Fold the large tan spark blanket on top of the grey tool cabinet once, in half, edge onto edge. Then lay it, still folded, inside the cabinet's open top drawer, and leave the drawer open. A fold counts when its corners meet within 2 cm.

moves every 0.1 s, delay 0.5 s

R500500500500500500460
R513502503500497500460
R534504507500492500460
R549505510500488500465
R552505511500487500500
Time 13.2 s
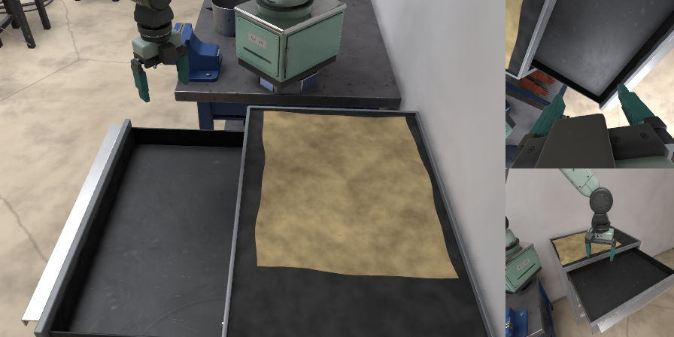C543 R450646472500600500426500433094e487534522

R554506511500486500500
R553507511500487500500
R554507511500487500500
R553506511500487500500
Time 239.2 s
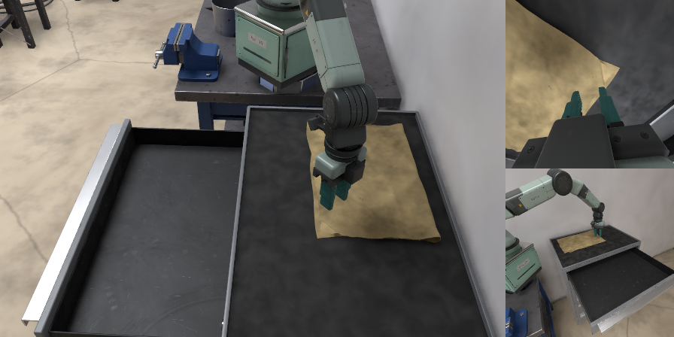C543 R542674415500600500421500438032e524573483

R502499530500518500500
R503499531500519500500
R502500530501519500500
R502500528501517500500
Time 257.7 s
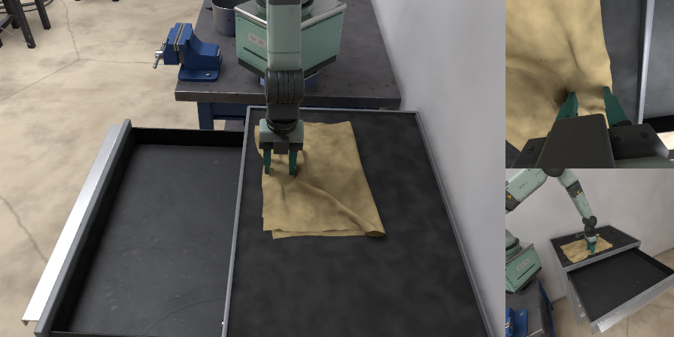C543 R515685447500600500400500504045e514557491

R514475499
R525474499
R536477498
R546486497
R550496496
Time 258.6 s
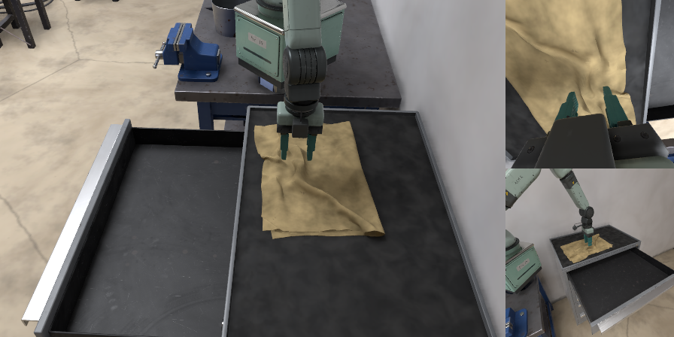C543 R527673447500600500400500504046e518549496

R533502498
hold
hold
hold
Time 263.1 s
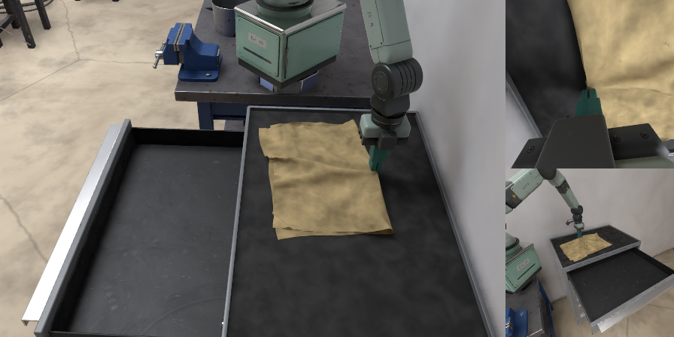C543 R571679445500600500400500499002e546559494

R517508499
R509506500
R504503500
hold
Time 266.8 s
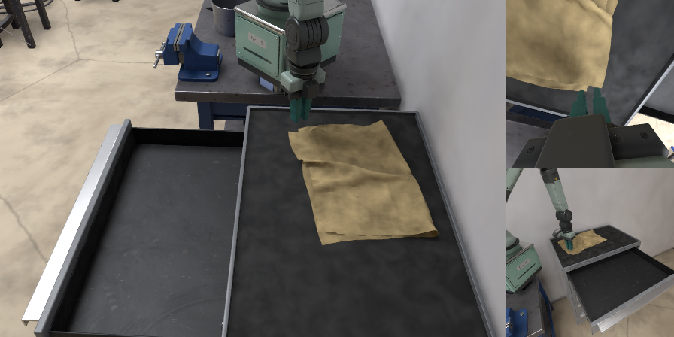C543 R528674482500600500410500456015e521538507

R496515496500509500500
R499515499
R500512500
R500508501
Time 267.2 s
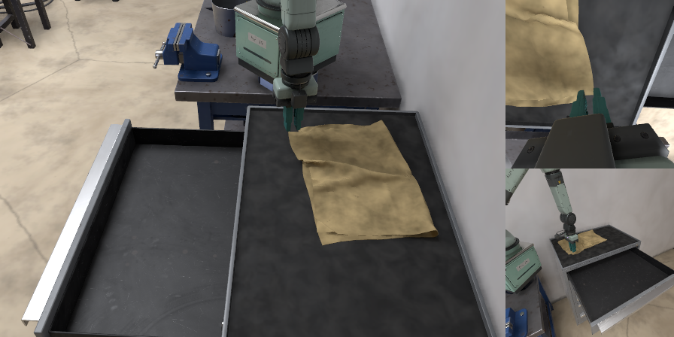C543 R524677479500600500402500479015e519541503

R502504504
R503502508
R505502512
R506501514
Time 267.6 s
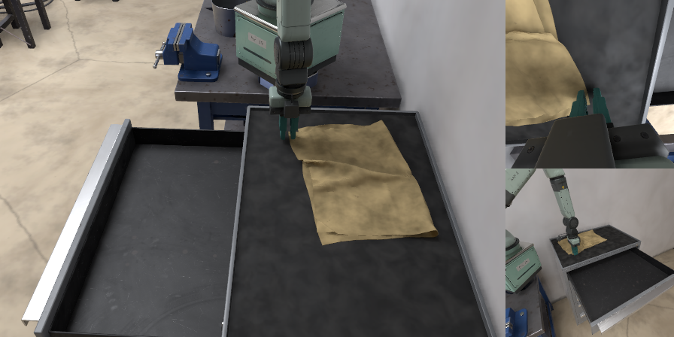C543 R521684477500600500400500496015e519546499

R506499513
R504496510
R502488502
R501479494
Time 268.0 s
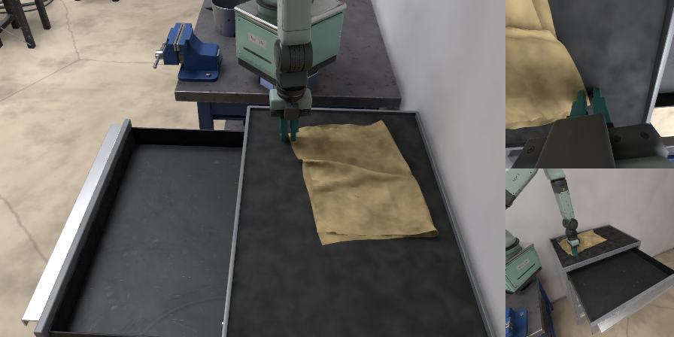C543 R521685478500600500400500496014e520547498

R501472484500499500500
R502471477500496500500
R504479472500490500500
R507490471500484500500
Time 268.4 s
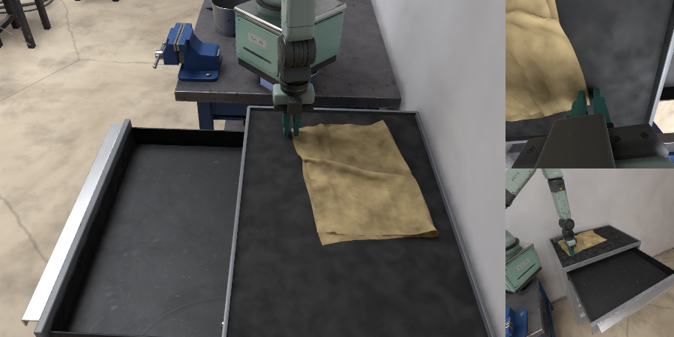C543 R524684483500600500400500496015e522546499

R508498470500481500500
R510501469500480500500
R510502470500480500500e492514487
R509501470500480500500
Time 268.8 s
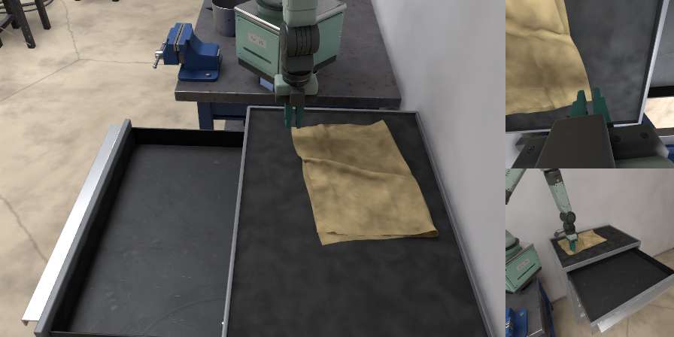C543 R524674477500600500400500494015e520539505

R509501469500480500500
R511501469500480500500
R511501469500480500500
R510501470499481500500
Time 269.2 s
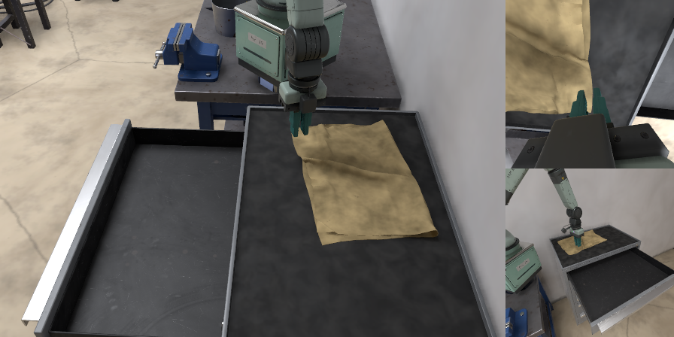C543 R528672465500600500405500469015e519541503

R509501469499480500500
R510501470500481500500
R511501469500481499500
R511501469500480500500
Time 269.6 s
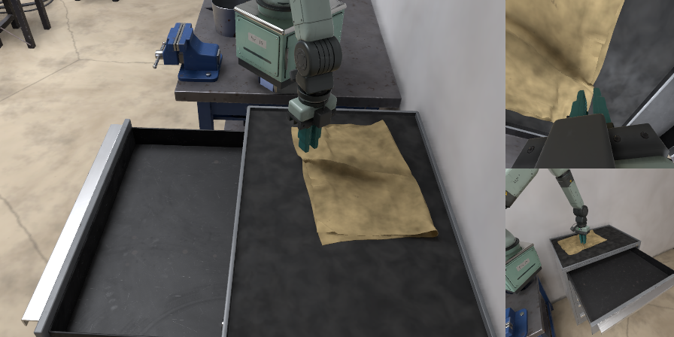C543 R531672454500600501416500446015e516548498

R510501469499480500500
R510501469499480500500
R509501470500481500500
R510501469500480500500
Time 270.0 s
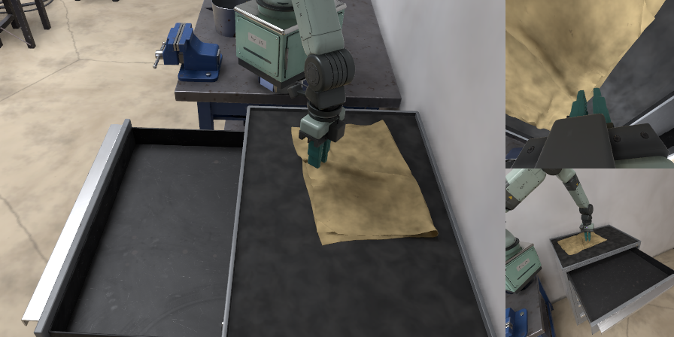C543 R536673440500600500437500423015e515555492

R510502469500480500500
R509502469499480500500
R510502469499480500500
R509501471499482500500
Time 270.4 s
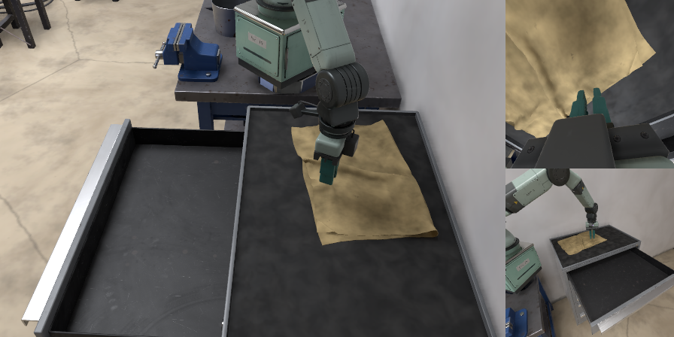C543 R541673427500600500461500408015e515564487

R507501483500488500500
R502500493
hold
hold
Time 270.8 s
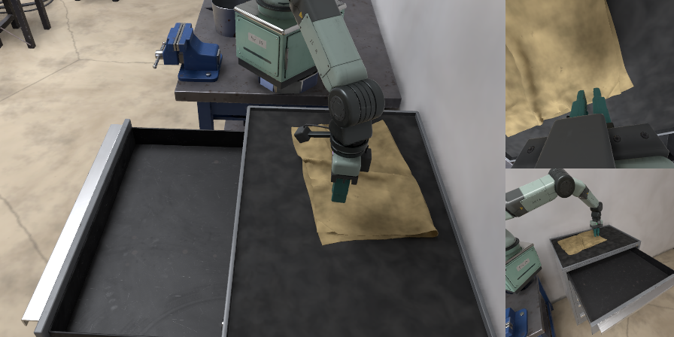C543 R545674415500600501488501401015e518577482

R497510500500500500509
R495518499
R495521499
R498516499
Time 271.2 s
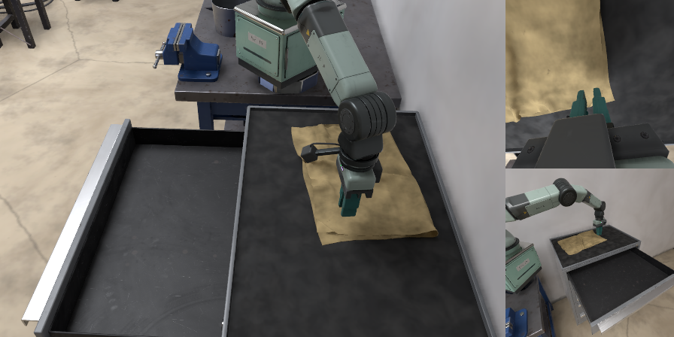C543 R548674407500600500506500400015e522586479

R499514500
R500511500
R500508500
R500506500
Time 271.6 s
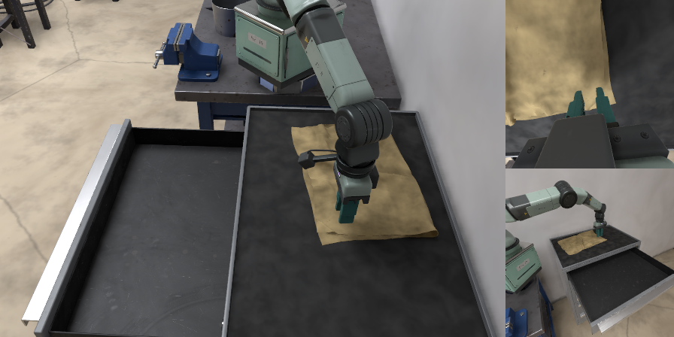C543 R547679407500600500507500400024e522588479

hold
R500501500
hold
hold
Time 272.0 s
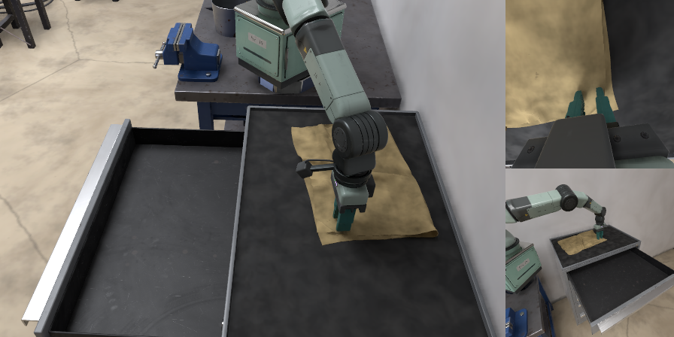C543 R546684407500600500506500400024e522592478

R500500499500500500490
R500501498500500500490
R500501498500500500490
R500501499500500500491
R500501499500500500493
R500500498500500500493
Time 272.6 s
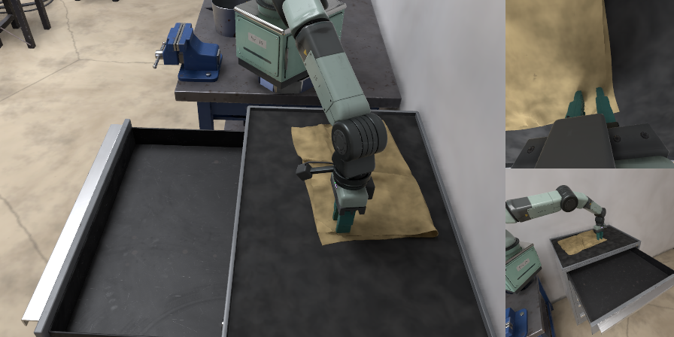C543 R546685407500600500506500400023e522593478

R501501498500500500495
R501500498
R501496498
R502493497
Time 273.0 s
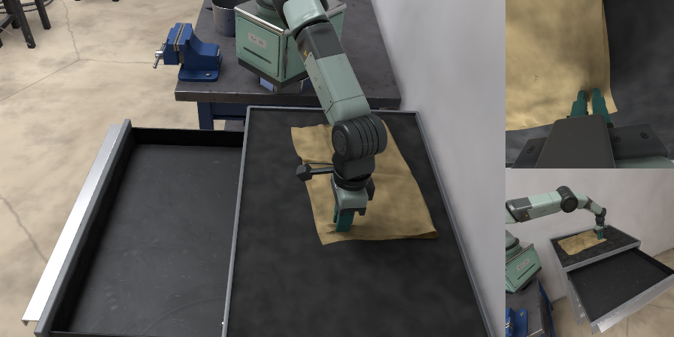C543 R546685406500600500506500400014e523594478

R504491494
R506493492
R508496491
R508498491
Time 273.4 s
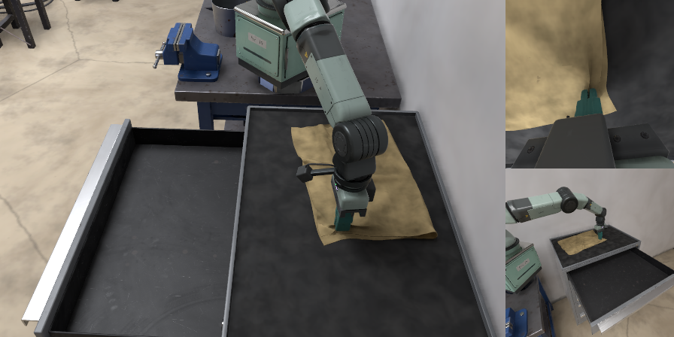C543 R546685405500600500506500400002e523595478

R505499494
hold
hold
hold
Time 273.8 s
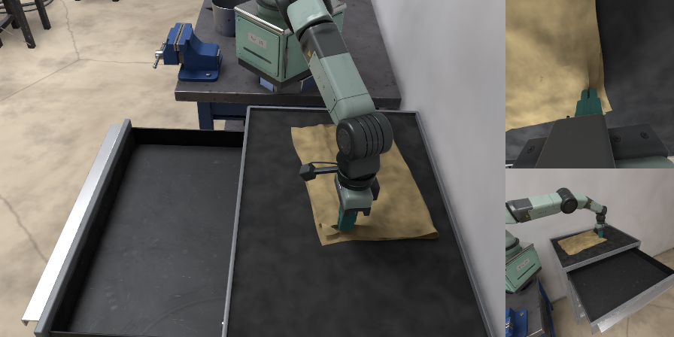C543 R548682403500600500506500400002e525597477

R500500500
hold
R496500501
R490500503
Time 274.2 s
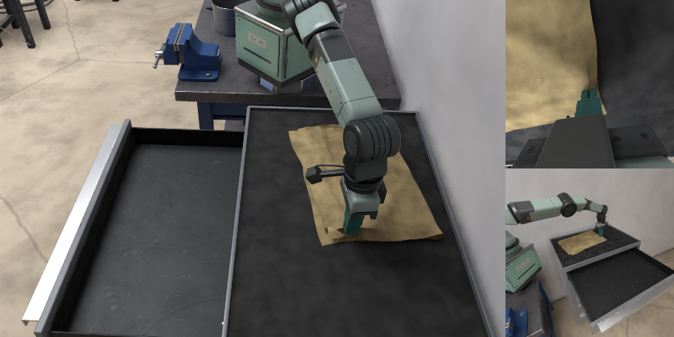C543 R550681401500600500506500400002e529602477

R490504503
R495510502
R499512501
R500509500
R500505500
hold
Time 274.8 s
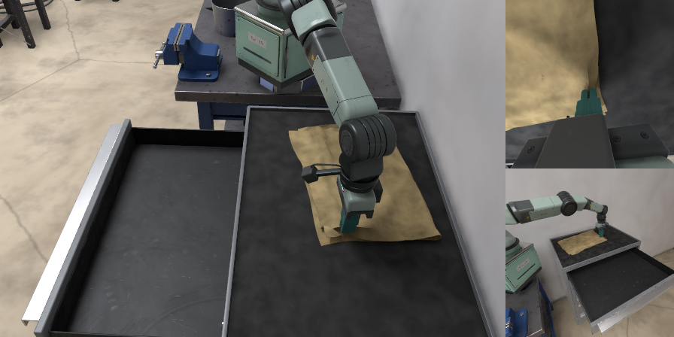C543 R548681401500600500506500400002e527600477

hold
R500503500500500500525
R500503499
R500503498
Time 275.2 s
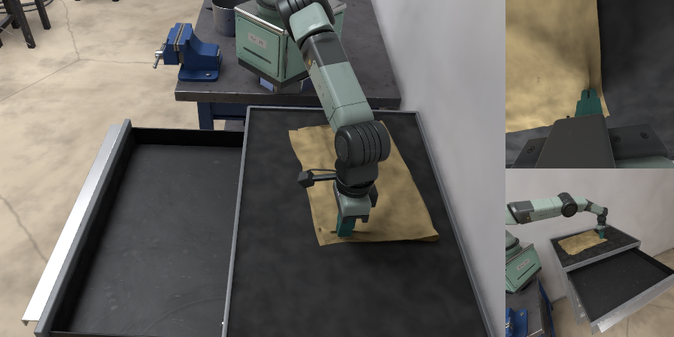C543 R547685402500600500506500400002e527602477

R500503498
hold
R500503499
R500503499
R501502499
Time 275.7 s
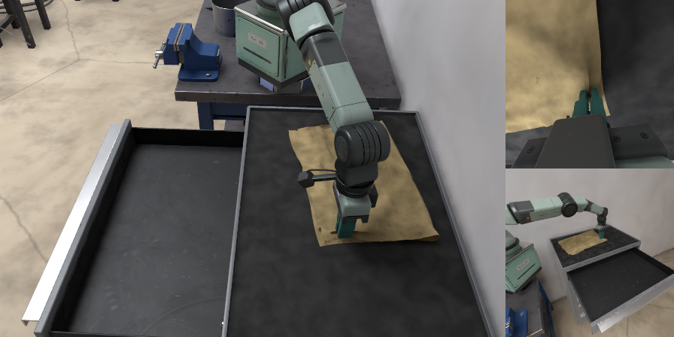C543 R547685401500600500506500400015e527602477

R500497499
R501491500
R504480505
R509473511500501500500
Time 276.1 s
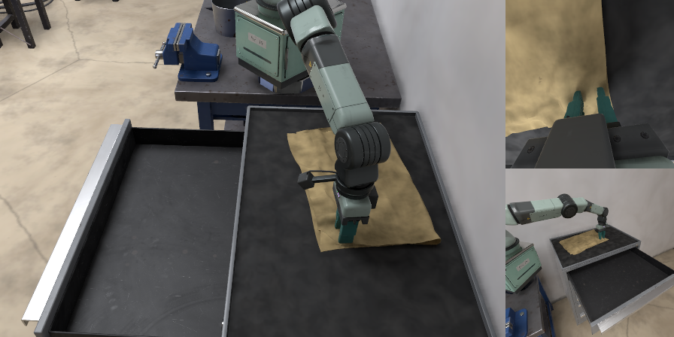C543 R547685400500600499506499400026e528604477

R513472515500504500500
R517479518501508500500e495466505
R517488517501513500500
R517495516500517500500
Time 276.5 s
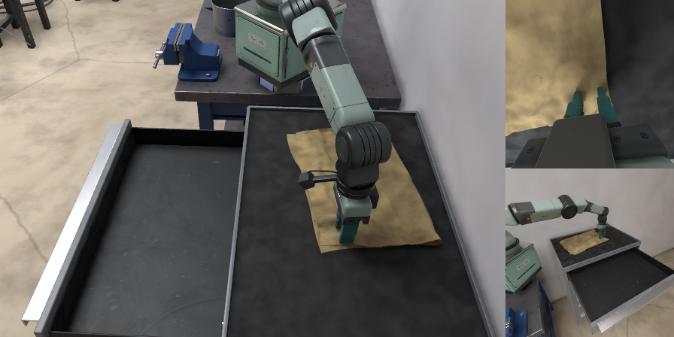C543 R547684400500600500506500400027e528604477

R516499516500519500500
R516500516500519499500
R517500516500519499500
R516500516500518500500
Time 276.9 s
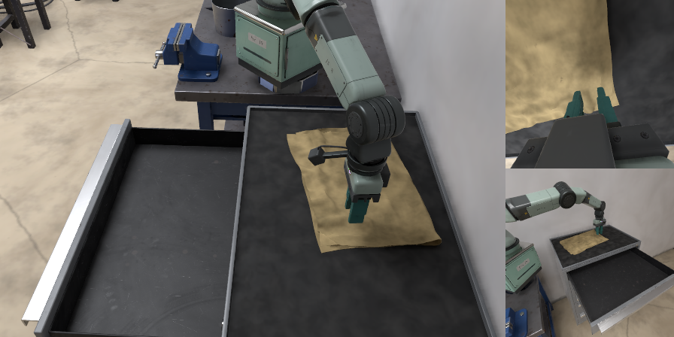C543 R552673406500600500501500400027e525588479

R517500516500519500500
R517501516501519500500
R517500516501519500500
R515500515500518500500
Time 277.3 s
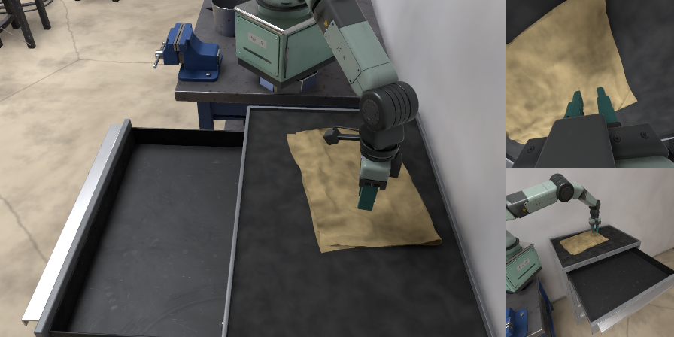C543 R557672411500600500478500402027e527580481

R517500516500518500500
R516501516500518500500
R517500516500518500500
R517501516500519500500
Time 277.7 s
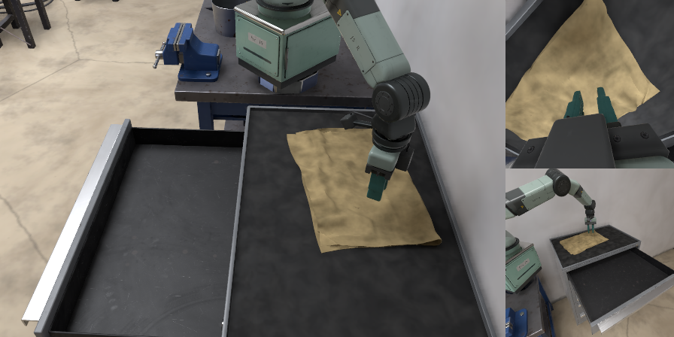C543 R564672418500600500453500412027e531575483

R517501516500519500500
R517501516500519500500
R517501516501518500500
R517500516500519500500
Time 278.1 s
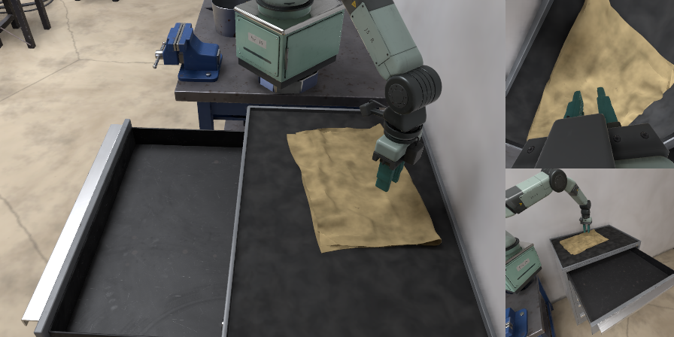C543 R571673425500600500432500427027e536570485

R516501516500519500500
R517500517500519500500
R517500516500519500500
R516500515500517500500
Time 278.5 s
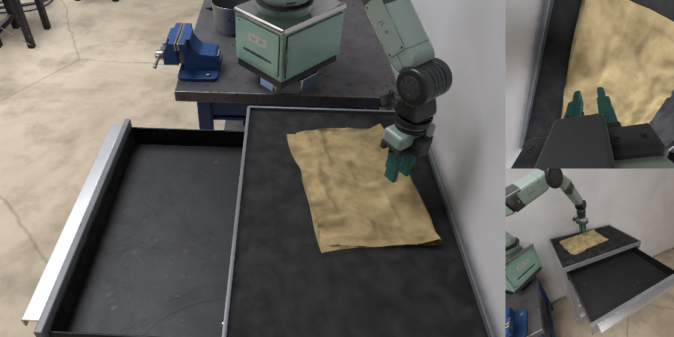C543 R578673432500600500413500451027e543566488

R509501509500511500500
hold
hold
hold
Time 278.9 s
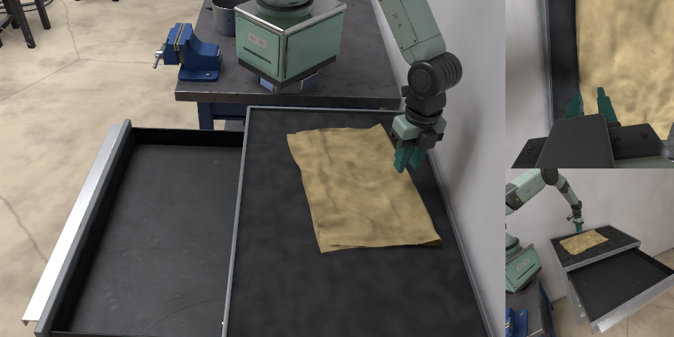C543 R584673438500600500404500473027e549563492

R488501520e490486505
R476502540
R469502551
R470503551
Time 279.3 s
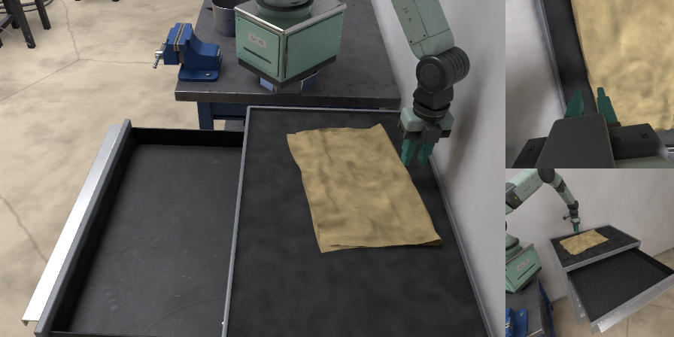C543 R589673443500600500400500493027e554562495

R472505549
R475507544
R481512535501500500500
R488516524
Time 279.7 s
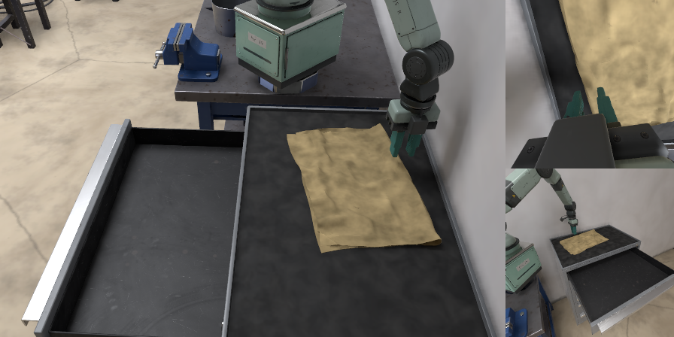C543 R584674451500600500400500492027e550557497

R493519516
R496517510
R498513505
R500509502
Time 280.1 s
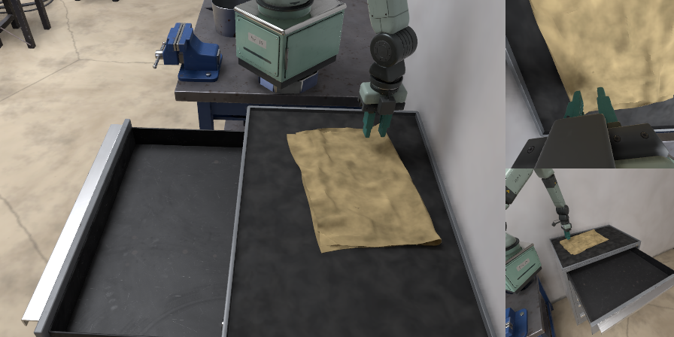C543 R572676472500600499400500492027e548546504

R505505502500501500500
R510502504500502500500
R518502507500505500500
R522501509500507500500
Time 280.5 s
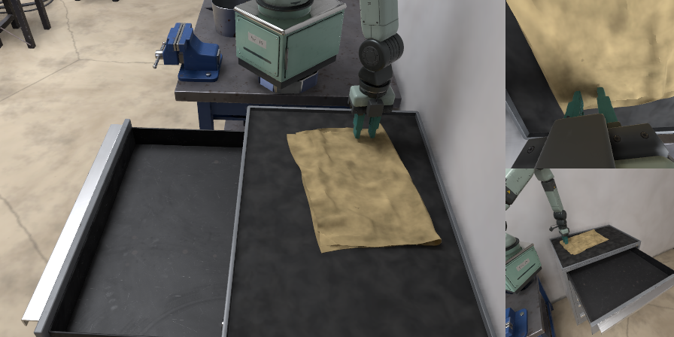C543 R569683478500600500400500492027e550548503

R525501510500508500500
R524501510500508500500
R516497506
R507490502500502500500
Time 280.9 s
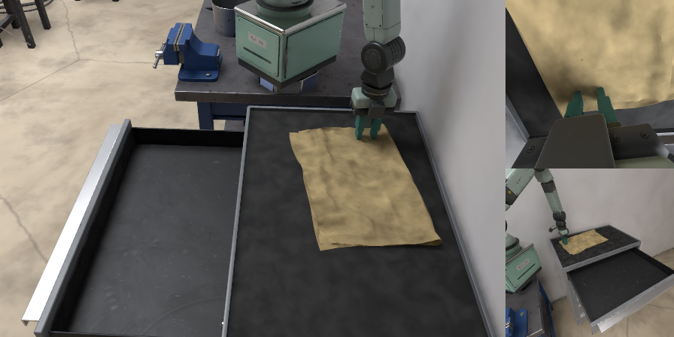C543 R571685479500600500400500494027e552550502

R501479492
R500471482
R503473467
R507482455
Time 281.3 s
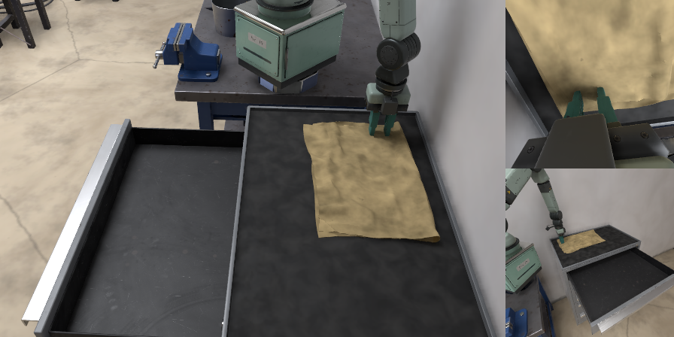C543 R580685483500600500400500504027e560550506

R510492447500499500500
R512499444e494526475
R514502443
R513502446500499500500
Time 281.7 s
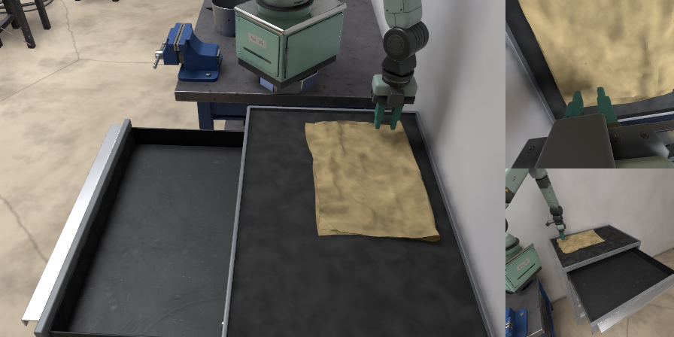C543 R582676479500600500400500506027e558546509

R508501467
R503501487
hold
hold
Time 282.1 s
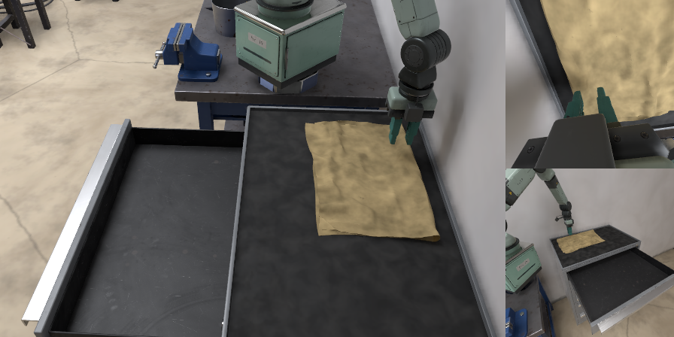C543 R586673457500600500400500505027e554551502

R506508499499500497500
R512516496499500496500
R512520496500500496500
R509518498
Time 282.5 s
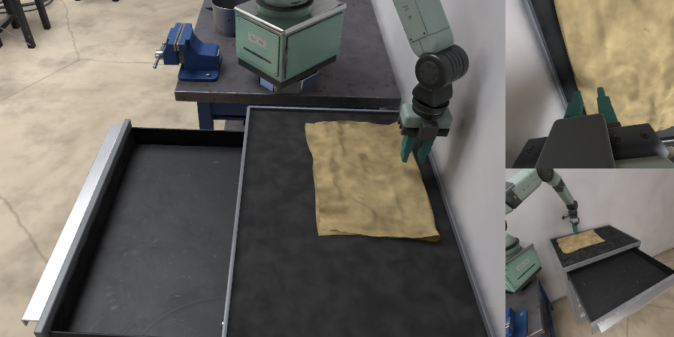C543 R589673446500600501400500504027e554561496

R503515499
R501513500
R500510500
R500507500
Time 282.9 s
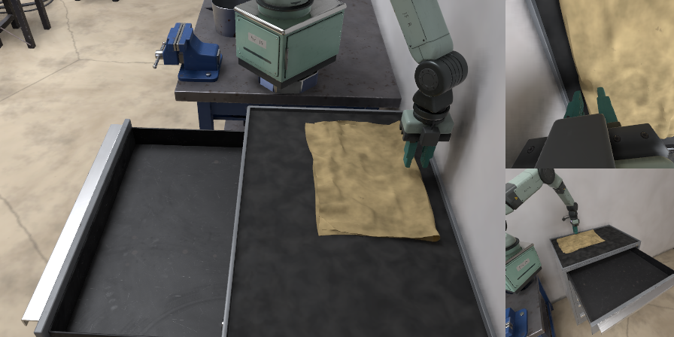C543 R592678445503600500400503504027e555563494

hold
R500501500
hold
hold
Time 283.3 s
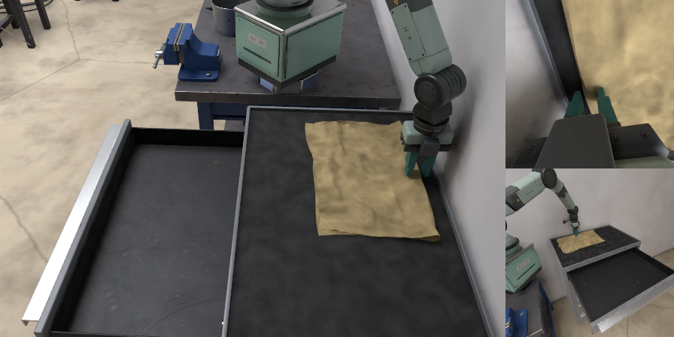C543 R594683444505600500400505504027e556568492

R499501500500500499473
R498501500
hold
R498501500
R497501500
R497501501
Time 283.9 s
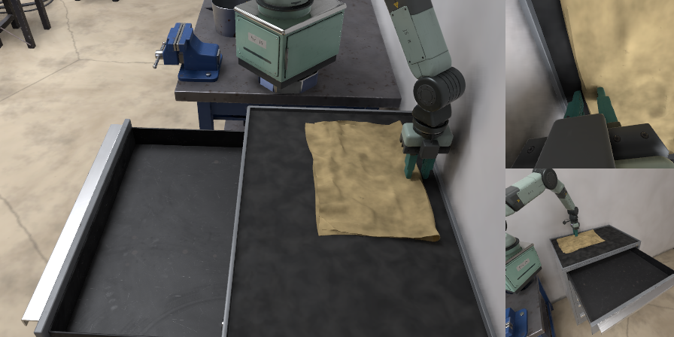C543 R594685444505600500400505504027e556569492

R497501501
R497501501
R497501500
R497500500
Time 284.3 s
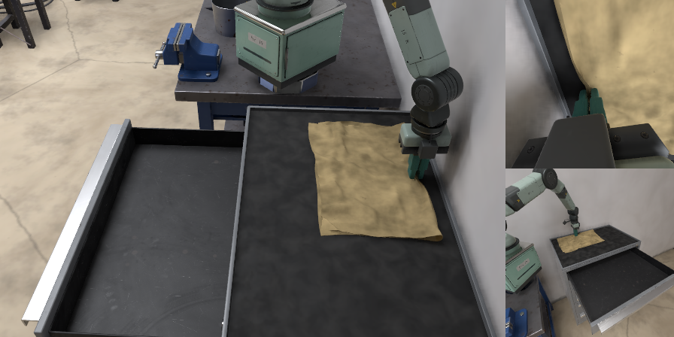C543 R593685444505600500400505504007e556569492

R497495501
R497489501500500501500
R496482500500500503500
R495480500500500505500
